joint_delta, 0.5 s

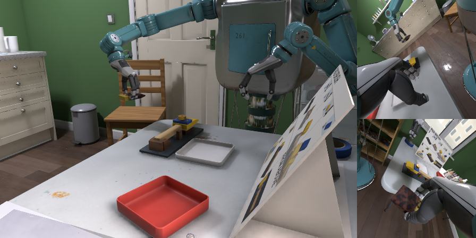R joints 72 58 -78 78 115 -62 -74, 504 -313 852, 0 0 -100, 17 98 0, 51, tips 15 12 124, 21 78 125, 4 78 125. L joints 8 29 -15 141 49 -93 -18, 322 140 878, 0 0 -100, -45 89 0, 56, tips 15 -11 124, 21 -82 125, 4 -82 125. Torso joints 291. Base. Camera 1192 577 1098, -70 -65 -30, -67 74 -2

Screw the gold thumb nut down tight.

R500499500500499500501485t501520497i500489498m500492498 L500500501499501500499499t500500500i500500500m500501500 B515501590
